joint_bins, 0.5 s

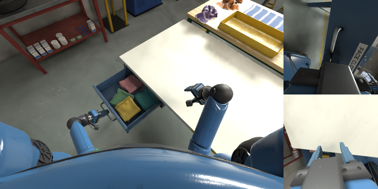R joints 18 -6 139 15 -107 40, 426 -268 928, 46 12 -88, -66 -61 -43, 60. L joints 39 -9 83 56 -80 -12, 411 248 685, 52 -63 -57, 37 -44 82, 10. Torso joints 637. Base. Head 0 62. Camera 94 0 1544, 47 0 -88, 0 -100 0

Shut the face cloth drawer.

128 128 128 128 128 128 163 85 132 124 134 163 151 0 128 128 128 128 128 128
